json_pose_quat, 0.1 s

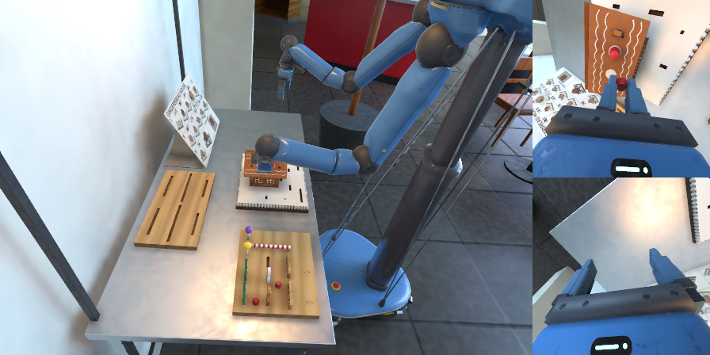R 584 -255 239, 0 0 -100, 0 100 0, 94. L 504 246 173, 21 -56 -80, -30 74 -60, 19. Base. Camera 243 1095 872, 21 -73 -65, -94 -33 7
{"right": {"position": [0.584, -0.255, 0.239], "rotation": [0.001, 0.000, 1.000, 0.000], "gripper": 0.094}, "left": {"position": [0.504, 0.246, 0.173], "rotation": [0.053, -0.176, 0.932, -0.312], "gripper": 0.019}, "base": [0.000, 0.000, 0.000]}

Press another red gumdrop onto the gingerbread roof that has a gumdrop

{"left": {"position": [0.521, 0.224, 0.167], "rotation": [0.055, -0.159, 0.927, -0.334], "gripper": 0.000}}
